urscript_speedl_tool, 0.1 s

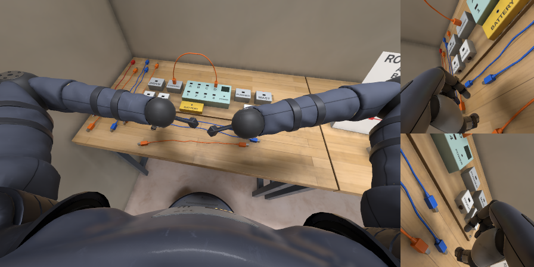R 196 446 288, 48 88 -2, 5 -1 100, 17, tips 15 24 125, 15 69 126, 6 43 74, -10 40 66, -21 39 60. L -179 445 314, -48 88 -3, 4 -2 -100, 17, tips 15 -25 124, 15 -70 126, 6 -43 74, -10 -40 66, -22 -39 60. Base. Camera 1297, 0 86 51, 100 0 0

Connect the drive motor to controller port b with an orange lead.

speedl(in_tool([0.098, -0.074, 0.015, 0.05, -0.68, -0.06]), a=5) # right
rq_move(209) # right
set_thumb([0.000, 0.000, 0.000]) # right
set_index([0.000, 0.000, 0.000]) # right
set_middle([0.000, 0.000, 0.000]) # right
set_ring([0.000, 0.000, 0.000]) # right
set_little([0.000, 0.000, 0.000]) # right
speedl(in_tool([-0.041, 0.083, 0.127, -0.02, -0.67, -0.15]), a=5) # left
rq_move(211) # left
set_thumb([0.000, 0.000, 0.000]) # left
set_index([0.000, 0.000, 0.000]) # left
set_middle([0.000, 0.000, 0.000]) # left
set_ring([0.000, 0.000, 0.000]) # left
set_little([0.000, 0.000, 0.000]) # left
set_base([0.000, 0.000, 0.00])
